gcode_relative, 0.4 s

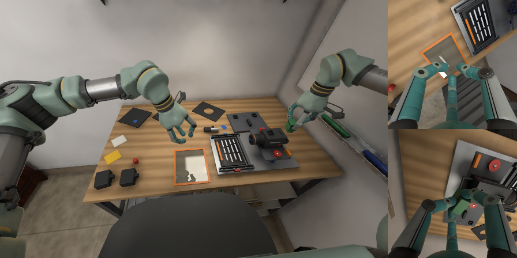R 487 -480 934, 0 0 -100, 27 96 0, 21, tips 0 1 143, 25 13 146, -23 12 146. L 455 -12 949, 0 -34 -94, 0 -94 34, 20, tips 0 18 147, 16 -9 147, -15 -9 147. Base. Head -6 46. Camera 106 -10 1344, 69 -7 -72, -10 -100 0

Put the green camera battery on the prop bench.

T1 G91 G1 X13.7 Y-18.7 Z-7.8 A0.1 B0.1 C-15.1 S5.5
T2 G91 G1 X0.0 Y0.0 Z0.0 A0.0 B0.0 C0.0 S19.6
